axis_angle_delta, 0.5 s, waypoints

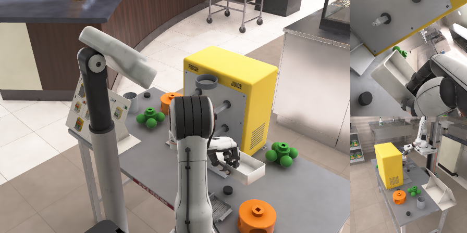R 518 213 173, 19 -40 -90, 97 -4 22, 0, tips 20 56 175, 29 73 178, 6 74 177, -14 61 79, -31 59 72. Base. Camera -381 -370 1135, 59 58 -56, 69 -72 -1

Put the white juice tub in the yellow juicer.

position: -6.6 10.6 -0.3; rotation: -0.78 -0.56 -0.30 3.4; thumb: 0.6 3.4 -1.5; index: -0.1 -2.0 -0.9; middle: 0.1 -1.6 -0.8; ring: 0.0 0.0 -0.1; little: 0.1 0.0 0.1
base: 0.0 0.0 0.0
